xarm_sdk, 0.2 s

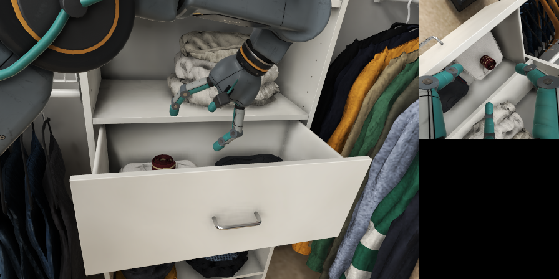R 512 336 310, -37 37 -85, -36 78 50, 104, tips 0 -60 147, 52 30 147, -52 30 147. Camera 372 -156 545, 27 84 -48, 96 -25 10
arm.set_servo_cartesian([511.8, 335.7, 309.8, 149.4, -8.9, -149.8])
arm.set_gripper_position(625)
arm.move_thumb(0.0, -60.3, 146.6)
arm.move_index(52.4, 29.9, 146.8)
arm.move_middle(-52.0, 30.3, 146.8)

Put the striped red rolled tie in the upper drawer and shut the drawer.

arm.set_servo_cartesian([536.1, 281.5, 310.2, 154.3, -8.9, -162.1])
arm.set_gripper_position(626)
arm.move_thumb(0.0, -59.8, 146.4)
arm.move_index(52.8, 30.2, 146.9)
arm.move_middle(-52.2, 30.5, 146.8)
